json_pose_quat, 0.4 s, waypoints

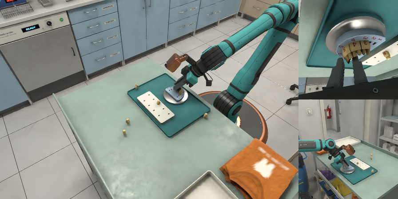R 404 -157 59, 36 -50 -79, 81 58 1, 18. Camera 1004 286 732, -47 -50 -72, -72 69 -1
{"arm": {"position": [0.404, -0.157, 0.059], "rotation": [0.291, 0.434, 0.840, -0.145], "gripper": 0.018}}

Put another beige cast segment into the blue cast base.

{"arm": {"position": [0.414, -0.173, 0.090], "rotation": [0.303, 0.350, 0.879, -0.116], "gripper": 0.030}}
